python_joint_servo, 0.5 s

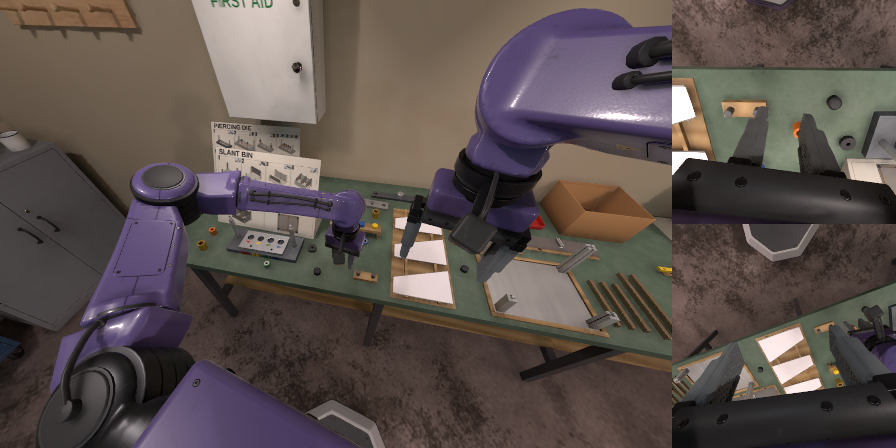R joints 170 13 49 104 12 -96 80, 357 -36 421, 0 0 -100, 0 100 0, 94. L joints 105 42 65 105 -56 -88 87, 485 158 132, -1 1 -100, -2 100 1, 34. Torso joints 787. Base. Head 23 46. Camera 125 31 684, 64 27 -72, 39 -92 0
right.servo_j([2.962, 0.232, 0.853, 1.813, 0.211, -1.667, 1.397])
right.gripper.move(0.094)
left.servo_j([1.841, 0.728, 1.136, 1.834, -0.986, -1.534, 1.511])
left.gripper.move(0.034)
torso.move(0.787)
base.move(0.000, 0.000, 0.000)
head.move(0.398, 0.804)

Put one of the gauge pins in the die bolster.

right.servo_j([2.963, 0.232, 0.853, 1.814, 0.211, -1.667, 1.397])
left.servo_j([1.669, 0.517, 1.147, 1.544, -1.068, -1.421, 1.418])
